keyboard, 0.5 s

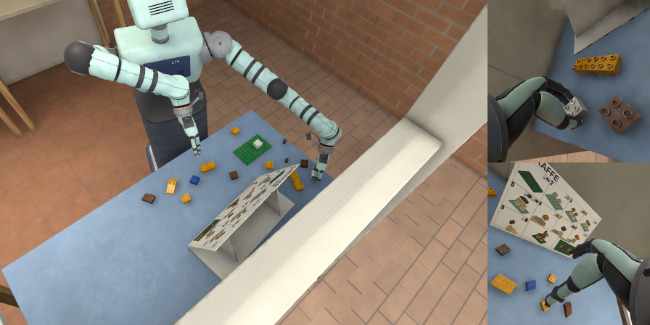R -130 910 685, 0 100 0, 36 0 -93, 81, tips 13 -10 103, 18 89 104, 3 89 105. L 379 1135 706, 0 100 0, 15 0 99, 34, tips 13 -16 105, 18 -64 106, 4 -60 106. Camera 1156, 5 83 55, 100 -6 0

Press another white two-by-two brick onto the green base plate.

L> x8 thumb 0 -1 -1 index 0 6 -1 middle 0 3 0
